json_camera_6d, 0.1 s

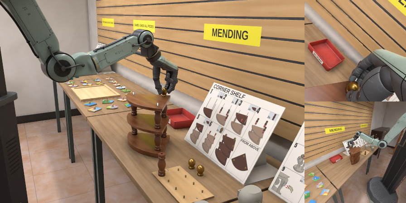R 53 -52 1310, 1 96 29, 81 -18 56, 19, tips 19 36 149, 31 75 150, 8 75 150, -14 52 68. Base. Camera 576, 0 -96 -29
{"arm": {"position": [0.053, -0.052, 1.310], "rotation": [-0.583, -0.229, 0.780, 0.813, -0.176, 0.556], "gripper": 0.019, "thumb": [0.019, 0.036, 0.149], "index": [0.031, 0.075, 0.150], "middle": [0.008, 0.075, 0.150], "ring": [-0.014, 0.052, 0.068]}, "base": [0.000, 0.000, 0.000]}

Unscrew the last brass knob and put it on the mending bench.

{"arm": {"position": [0.052, -0.052, 1.310], "rotation": [-0.703, -0.205, 0.681, 0.711, -0.203, 0.673], "gripper": 0.005, "thumb": [0.019, 0.044, 0.147], "index": [0.030, 0.071, 0.149], "middle": [0.008, 0.072, 0.149], "ring": [-0.014, 0.052, 0.068]}, "base": [0.000, 0.000, 0.000]}
